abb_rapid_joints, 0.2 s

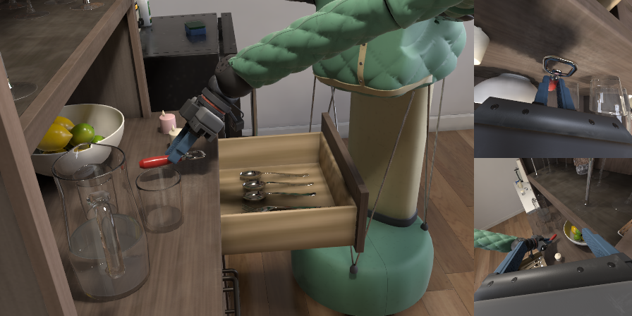R joints 102 66 -73 137 65 -63 -124, 652 -193 552, 81 40 -44, 43 -90 -3, 110. L joints 112 28 -124 111 -135 42 -99, 832 -16 221, 66 -31 -69, 48 88 6, 16. Torso joints 557. Camera 1389 705 707, -63 -61 -49, -67 74 -5
T_ROB_R: MoveAbsJ [102.0,66.2,-72.5,136.5,65.3,-62.6,-123.9], vmax, fine, tool0;
T_ROB_R: g_MoveTo 110.0;
T_ROB_L: MoveAbsJ [111.8,27.9,-124.3,111.2,-134.8,42.2,-98.6], vmax, fine, tool0;
T_ROB_L: g_MoveTo 16.5;
Set_torso [557.0];

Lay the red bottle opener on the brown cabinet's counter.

T_ROB_R: MoveAbsJ [102.1,66.2,-72.5,136.6,65.3,-62.7,-123.9], vmax, fine, tool0;
T_ROB_L: MoveAbsJ [109.9,27.2,-124.2,109.8,-136.6,42.2,-97.8], vmax, fine, tool0;
T_ROB_L: g_MoveTo 1.2;
